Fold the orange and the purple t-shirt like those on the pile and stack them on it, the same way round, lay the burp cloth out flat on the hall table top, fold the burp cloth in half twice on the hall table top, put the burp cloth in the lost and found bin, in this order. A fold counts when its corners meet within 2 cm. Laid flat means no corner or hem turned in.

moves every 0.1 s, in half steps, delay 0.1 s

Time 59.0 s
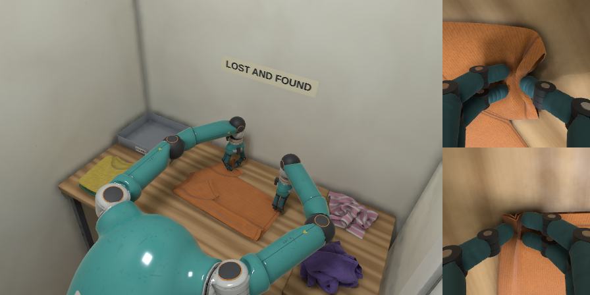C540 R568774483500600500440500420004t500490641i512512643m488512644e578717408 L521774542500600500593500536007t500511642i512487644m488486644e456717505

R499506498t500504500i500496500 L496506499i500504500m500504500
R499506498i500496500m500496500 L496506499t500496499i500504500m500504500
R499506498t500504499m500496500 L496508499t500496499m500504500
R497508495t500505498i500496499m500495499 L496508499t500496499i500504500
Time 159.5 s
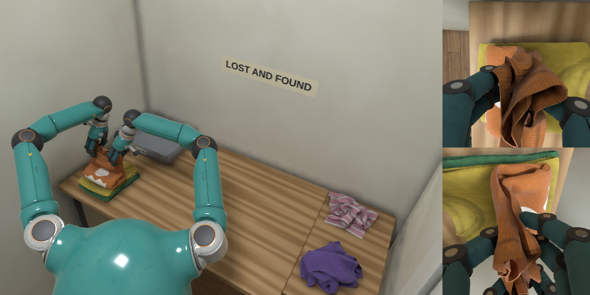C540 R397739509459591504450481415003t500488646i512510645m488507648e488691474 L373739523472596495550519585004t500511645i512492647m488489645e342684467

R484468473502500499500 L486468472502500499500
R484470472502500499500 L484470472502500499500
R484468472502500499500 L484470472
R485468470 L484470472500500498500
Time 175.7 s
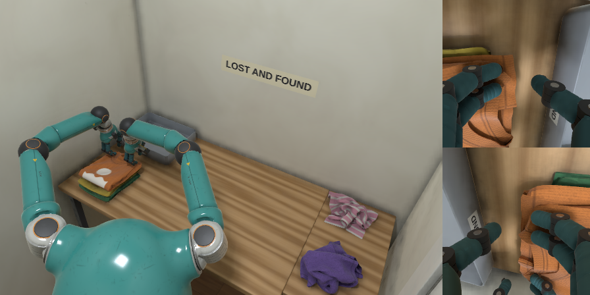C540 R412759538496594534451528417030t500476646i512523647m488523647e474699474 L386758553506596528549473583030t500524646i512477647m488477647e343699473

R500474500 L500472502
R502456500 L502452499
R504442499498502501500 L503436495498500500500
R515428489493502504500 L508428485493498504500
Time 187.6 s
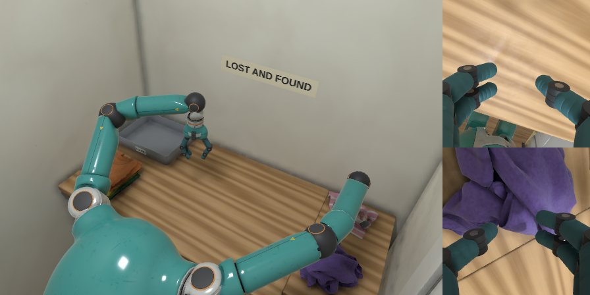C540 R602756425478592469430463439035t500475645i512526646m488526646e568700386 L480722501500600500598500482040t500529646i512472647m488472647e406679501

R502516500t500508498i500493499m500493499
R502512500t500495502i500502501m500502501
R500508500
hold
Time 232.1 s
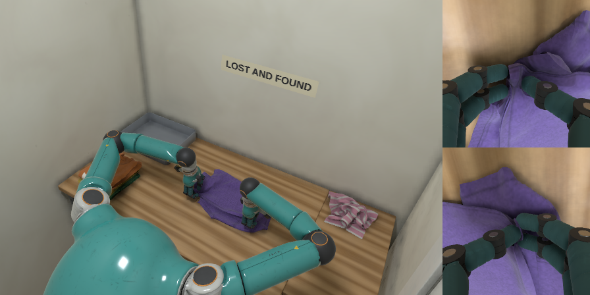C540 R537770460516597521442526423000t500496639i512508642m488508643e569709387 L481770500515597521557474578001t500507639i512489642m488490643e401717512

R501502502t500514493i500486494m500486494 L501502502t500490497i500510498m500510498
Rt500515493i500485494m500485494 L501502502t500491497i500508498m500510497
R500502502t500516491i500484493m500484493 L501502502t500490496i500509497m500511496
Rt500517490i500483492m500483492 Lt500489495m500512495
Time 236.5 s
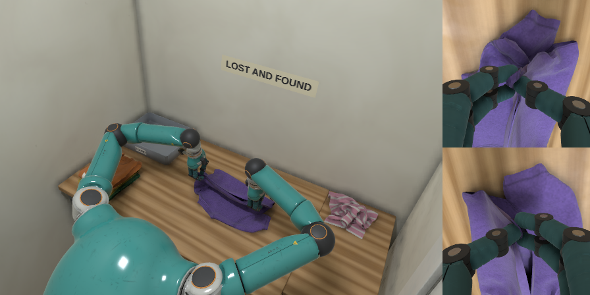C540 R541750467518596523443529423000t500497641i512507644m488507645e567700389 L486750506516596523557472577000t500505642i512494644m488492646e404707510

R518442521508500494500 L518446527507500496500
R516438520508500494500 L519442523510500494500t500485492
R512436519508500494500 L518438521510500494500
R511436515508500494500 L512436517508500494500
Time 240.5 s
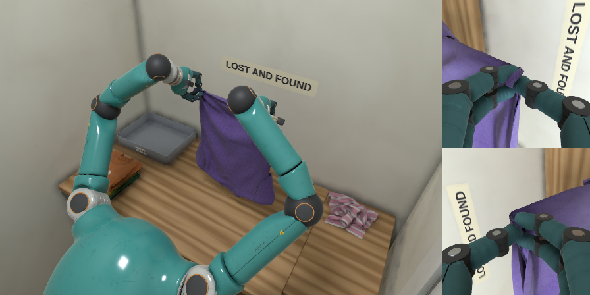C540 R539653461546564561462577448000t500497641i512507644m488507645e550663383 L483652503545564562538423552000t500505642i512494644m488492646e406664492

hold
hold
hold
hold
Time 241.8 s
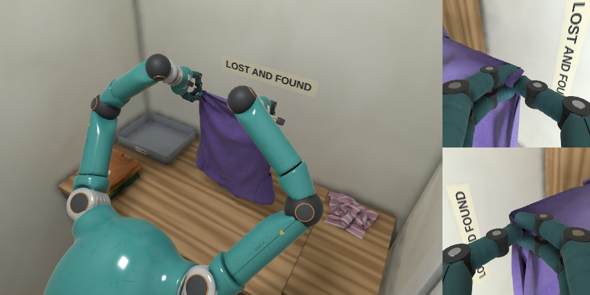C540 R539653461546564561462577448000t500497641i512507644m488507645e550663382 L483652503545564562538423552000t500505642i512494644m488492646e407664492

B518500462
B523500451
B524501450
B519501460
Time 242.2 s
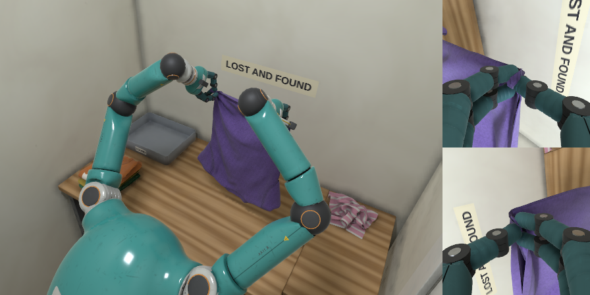C540 R553653455553564555456576453000t500497641i512507644m488507645e555663374 L503652503552565556544424547000t500505642i512494644m488492646e428664502

B510500477
hold
hold
hold
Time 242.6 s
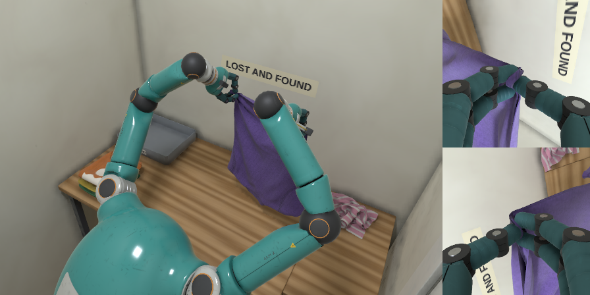C540 R560653450556564552453576456000t500497641i512507644m488507645e556663371 L512652501555564553547424544000t500505642i512494644m488492646e434664504

R501500502
hold
hold
hold
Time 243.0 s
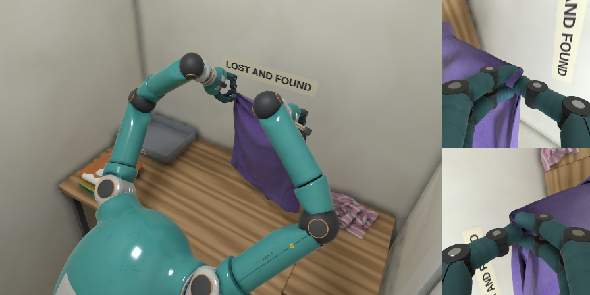C540 R560653450556564552453576456000t500497641i512507644m488507645e556663371 L512652501555564553547424544000t500505642i512494644m488492646e434664504

hold
hold
hold
hold
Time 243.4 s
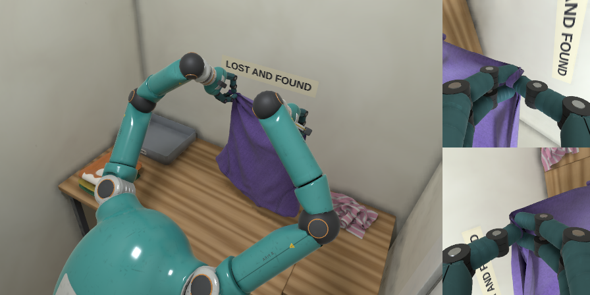C540 R559653450556564552453577456000t500497641i512507644m488507645e556663371 L512652501555564553547423544000t500505642i512494644m488492646e434664504

hold
hold
hold
hold
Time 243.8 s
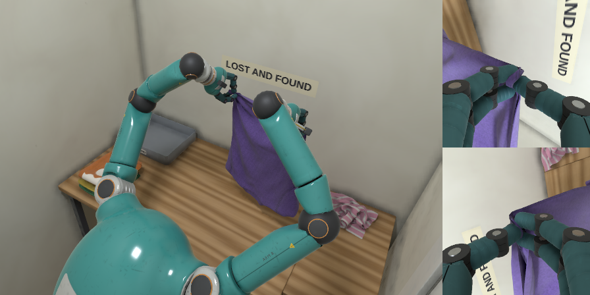C540 R559653450556564552453577456000t500497641i512507644m488507645e556663371 L512652501555564553547423544000t500505642i512494644m488492646e434664504

hold
hold
hold
hold
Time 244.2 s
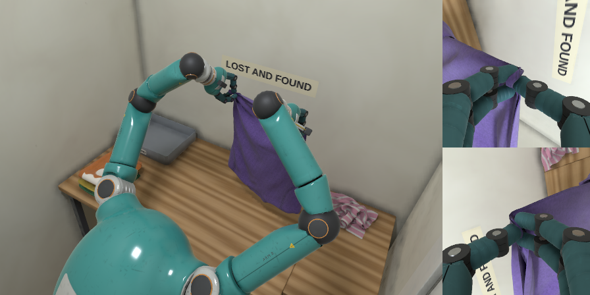C540 R559653450556564552453577456000t500497641i512507644m488507645e556663371 L512652501555564553547423544000t500505642i512494644m488492646e434664504

hold
hold
hold
hold
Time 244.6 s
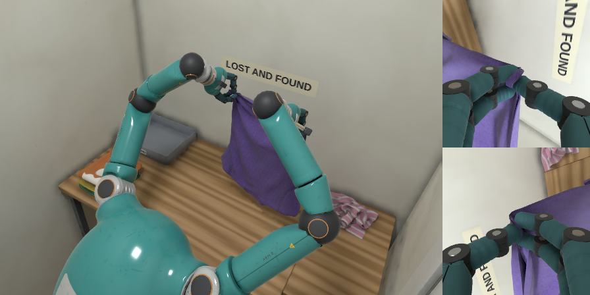C540 R559653450556564552453577456000t500497641i512507644m488507645e556663371 L512652501555564553547423544000t500505642i512494644m488492646e434664504

hold
hold
hold
hold
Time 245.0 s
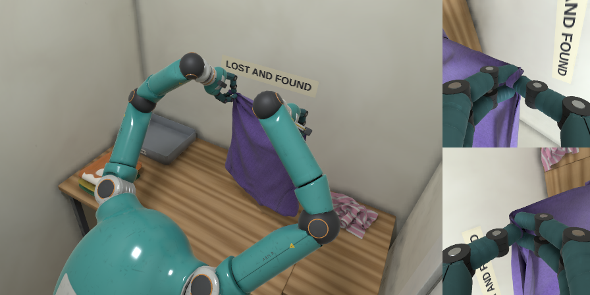C540 R559653450556564552453577456000t500497641i512507644m488507645e556663371 L512652501555564553547423544000t500505642i512494644m488492646e434664504

hold
hold
hold
hold
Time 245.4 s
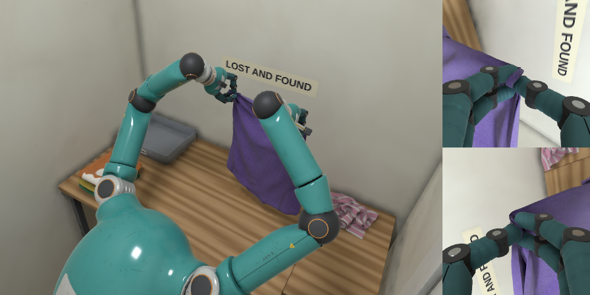C540 R559653450556564552453577456000t500497641i512507644m488507645e556663371 L512652501555564553547423544000t500505642i512494644m488492646e434664504

hold
hold
hold
hold
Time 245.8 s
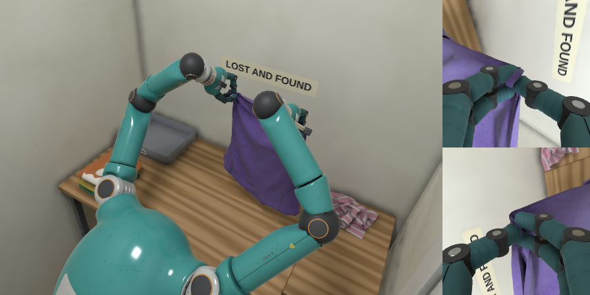C540 R559653450556564552453577456000t500497641i512507644m488507645e556663371 L512652501555564553547423544000t500505642i512494644m488492646e434664504

hold
hold
hold
hold
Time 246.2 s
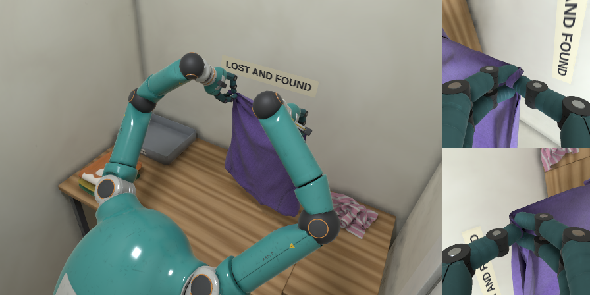C540 R559653450556564552453577456000t500497641i512507644m488507645e556663371 L512652501555564553547423544000t500505642i512494644m488492646e434664504

R491500504501500504500 L494500509502502500500
R481500510502498507500 L486500517501504502500
R470500515505498512500 L476500529503506503500
R462500520506498516500 L468498538505508503500
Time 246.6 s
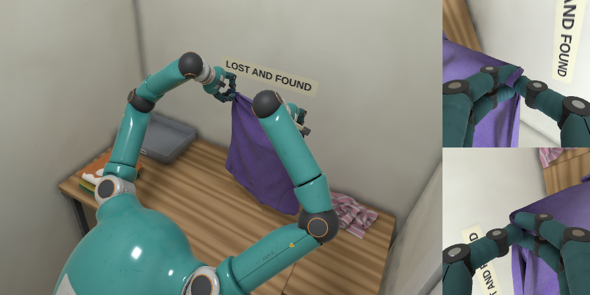C540 R557653451554565553451576456000t500497641i512507644m488507645e556663372 L510652503556564553548424543000t500505642i512494644m488492646e432665505

R451500525507496520500 L461498544505510505500
R444500528509496523500 L456496547504510507500
R444498526509496523500 L458498547506510508500
R445494524509494523500 L463498544507510506500
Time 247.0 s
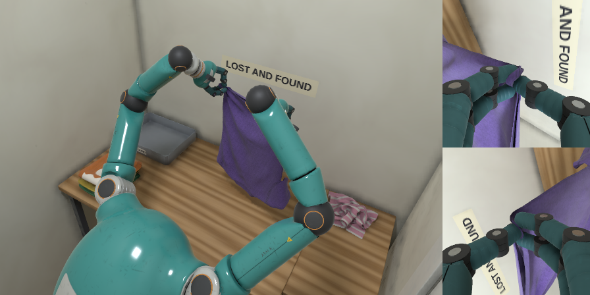C540 R545653458541569559440569460000t500497640i512507644m488506645e553662378 L501652514557565551555424536000t500505642i512494644m488492646e422669510

R445496524508494525500 L463498543507510506500
R447500522508496525500e490496514 L463498543507512506500
R450502521509496523500 L468500540507512506500
R451500517509496523500 L470500538507510506500
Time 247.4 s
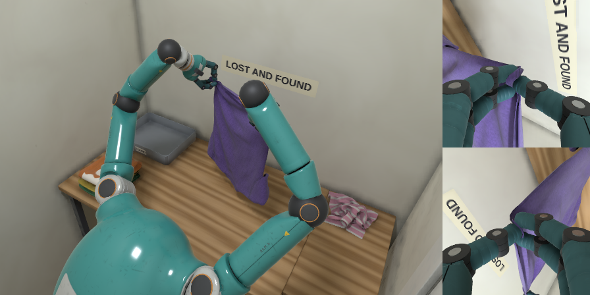C540 R533652463527571565430560462000t500497640i512507644m488506645e551661382 L493651523558565549561425527000t500505642i512494644m488492646e415673512

R451500517509496523500 L475500535506510508500
R452500519508494525500 L477500534506510508500
R454502520508494525500 L480500530507510506500
R455504518509496523500i500481490 L483500527507512506500
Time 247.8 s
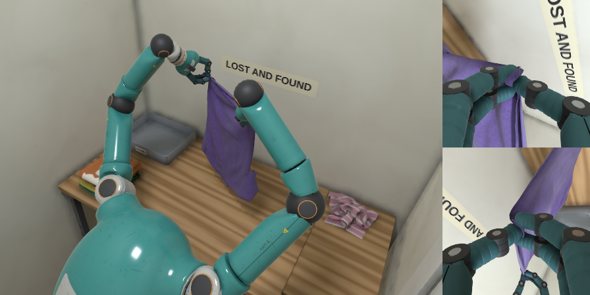C540 R522652467511570570421550463000t500497640i512507644m488506644e551663386 L488651531559565548566427518000t500505642i512494644m488492646e411675513

R453502515507498522500 L486500523507512506500
R451498515502500525500 L487500520507512506500
R452500513496504524500 L489502518507512506500
R453502509494506523500e482490516 L493502521507512504500
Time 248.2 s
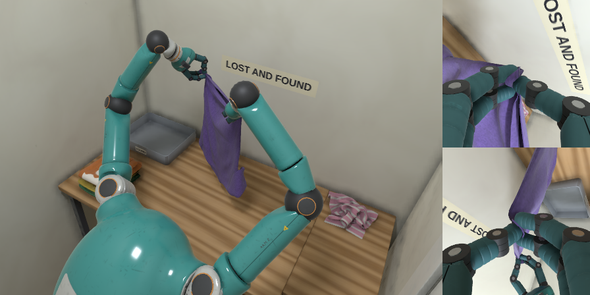C540 R511653471499569573414536465000t500497640i512507644m488506644e549663390 L485652535560566545571430508000t500505642i512494644m488492646e409676514

R455502508494504523500e485492513 L495502521507512504500
R457500506494504525500 L494502517507514506500
R458500504494506525500 L494504515507514506500
R458500502494506523500 L494504517507514504500
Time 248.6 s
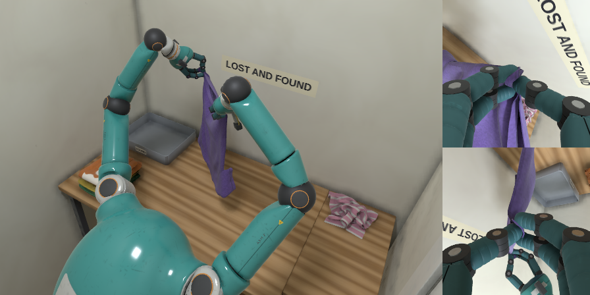C540 R501653473489571569407518467000t500497640i512506644m488506644e546662393 L484652540562566543574432497000t500505642i512494644m488492646e407678514

R458502504494504523500 L494502517507512504500
R460502505494504523500 L494502515507512504500
R462502505494506525500 L497502514507514506500
R462500505494506525500 L497502512507514506500
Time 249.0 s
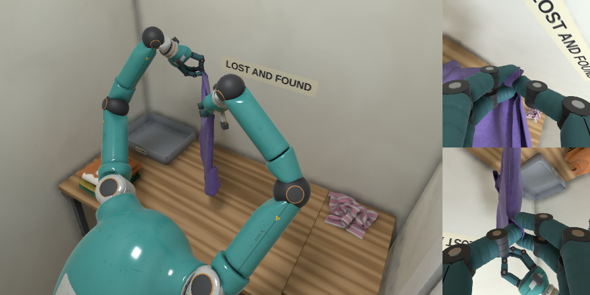C540 R491653474479571567404499471000t500497640i512506644m488506644e544662397 L482653543564565540575435486000t500505642i512494644m488492646e406679515

R464502506492506523500 L498502510507512504500
R461504507492504523500 L495502511507512504500
R461504509494504525500 L495504513507514506500
R461504509494506525500 L497504514507514506500
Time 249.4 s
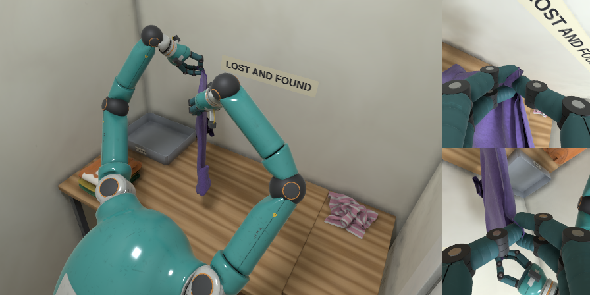C540 R482654475469570564405480475000t500497640i512506644m488506644e542663400 L482653545566566537575439474000t500505642i512494644m488492646e406679515

R461504509494506523500e494502509 L497504512507512504500
R460504511494506523500e493502511 L494502509507512504500e492498498
R460504513491506520500e488502516 L492502508509512506500
R461504515489506520500e481500520 L494504509509512506500
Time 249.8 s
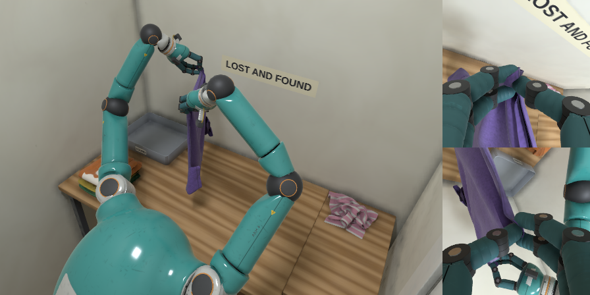C540 R474655478459566563409462481000t500497640i512506644m488506644e540664404 L481654548567566534574444464000t500505642i512494644m488492646e405679515

R463502516487508520500 L496506509507512504500
R463504516485510519500 L496504509507510504500
R459504517485510519500 L496502509509510504500
R459506517487508520500 L496504509509510506500
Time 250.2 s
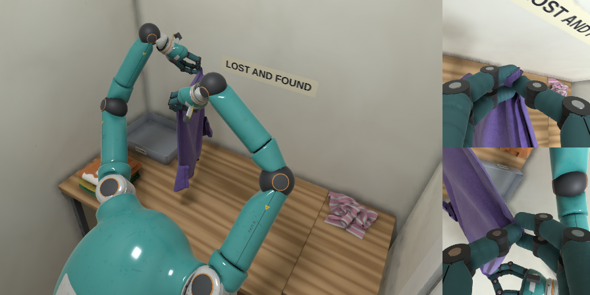C540 R465656481454566559415448492000t500497640i512506644m488505644e534664408 L480655550567567532573449454000t500505642i512494644m488492646e405680515

R459506517487508520500 L496504509509512506500
R458506519485508519500 L498504508509512504500
R458506521485510519500 L499504506509510504500
R458506519487510520500 L497504505509510504500
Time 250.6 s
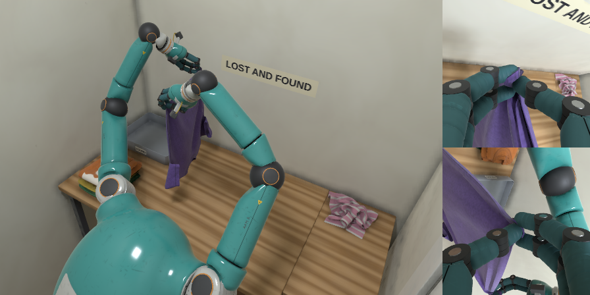C540 R456657485448565555423436503000t500497640i512506644m488505644e529664413 L479656552567567531570455445000t500505642i512494644m488492646e405680515

R460506519487508520500e476500515 L497504505509512506500
R460506519485508519500 L495504505509512506500
R462504520485508519500m500483491 L495506505507510504500
R462506520487508520500 L492506506507510504500
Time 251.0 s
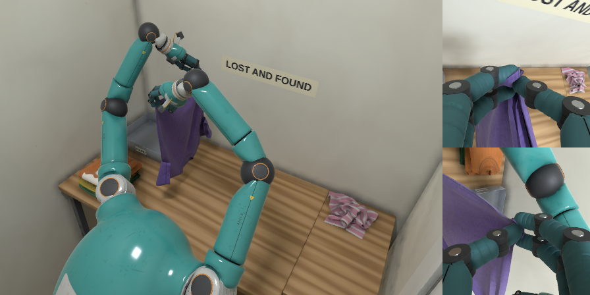C540 R448658489443563552433427514000t500497640i512506644m488505644e524665416 L478657552567568530567462437000t500504642i512494644m488492646e404680516

R465506518487510520500 L495506505509510504500
R469504519486510517500 L497506503509510504500
R471504518488508516500 L497506503507510506500
R472504516490506516500 L497504503507510504500
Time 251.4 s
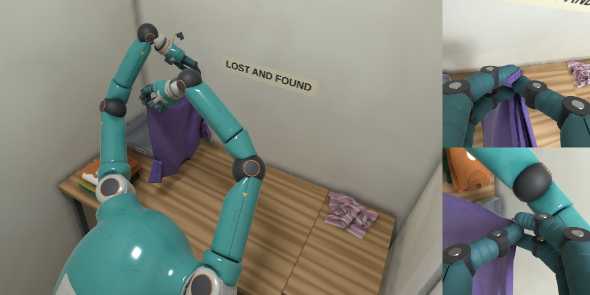C540 R439659494437560549446421528000t500497640i512506644m488504644e518667420 L477659554567568529563469429000t500504642i512494644m488492646e403681516

R478504513493506513500 L500502502505506503500
R485504511494504507500 L498502501503504503500
R493502504497502503500
hold
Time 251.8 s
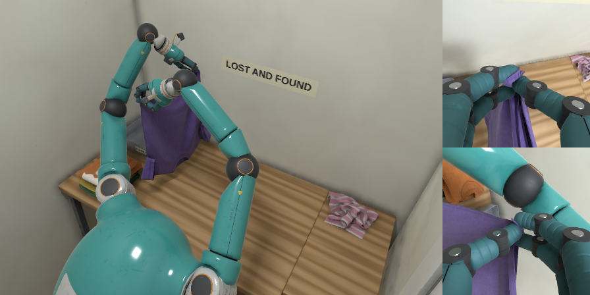C540 R435660497434558548454418534000t500497640i512506644m488504644e515668422 L476659554567569528560472425000t500504642i512494644m488492646e403681516

hold
hold
hold
hold
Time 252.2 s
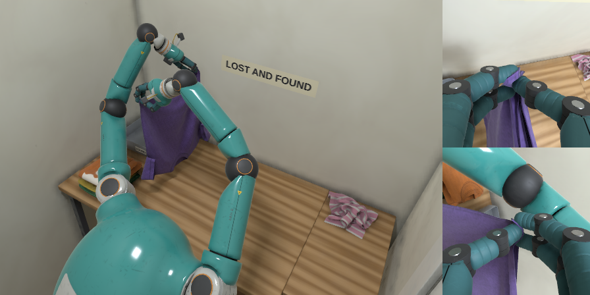C540 R435660497434557548454418534000t500497640i512506644m488504644e515668422 L476659554567569528560472425000t500504642i512494644m488492646e403681516

R500500500
hold
hold
hold
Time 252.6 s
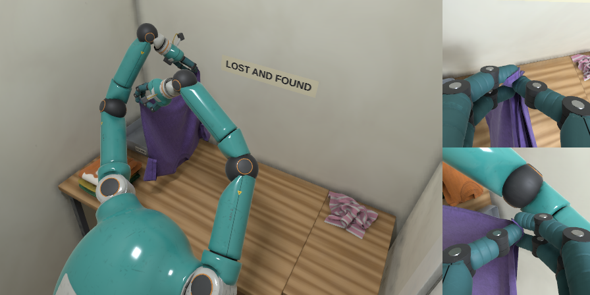C540 R435660497434557548454418534000t500497640i512506644m488504644e515668422 L476659554567569528560472425000t500504642i512494644m488492646e403681516

hold
hold
hold
hold
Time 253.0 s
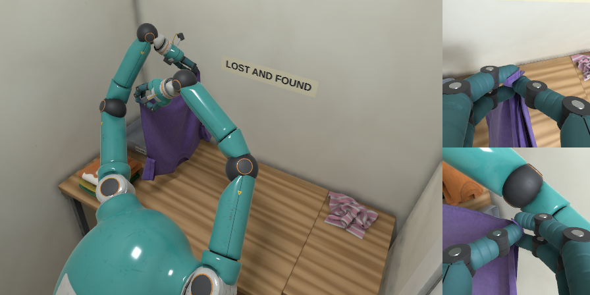C540 R435660497434557548454418534000t500497640i512506644m488504644e515668422 L476659554567569528560472425000t500504642i512494644m488492646e403681516

hold
hold
hold
hold
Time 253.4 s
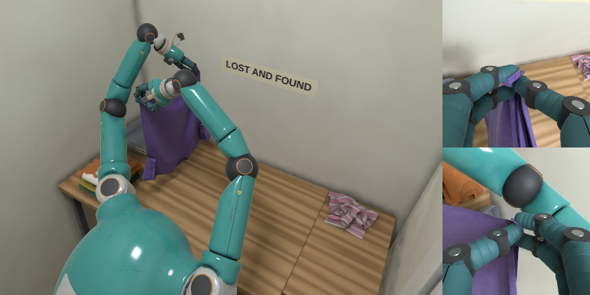C540 R435660497434557548454418534000t500497640i512506644m488504644e515668422 L476659554567569528560472425000t500505642i512494644m488492646e403681516

hold
hold
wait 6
R502512499 L502512499
R505524497499500498500 L507526498500498502500
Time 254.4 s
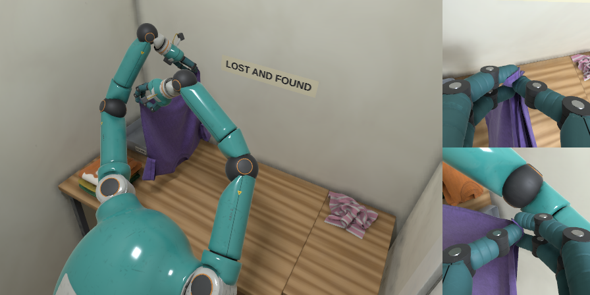C540 R435661497434557548454418534000t500497640i512506644m488504644e516668422 L476660554567569528560473425000t500505642i512494644m488492646e403682516

R509540496497500495500e523508499 L511540497499498504500
R514550491495500495500e532510497 L514548491499498506500
R525558483492500492500 L525556483498494510500
R532560477490500489500 L535558475497494512500
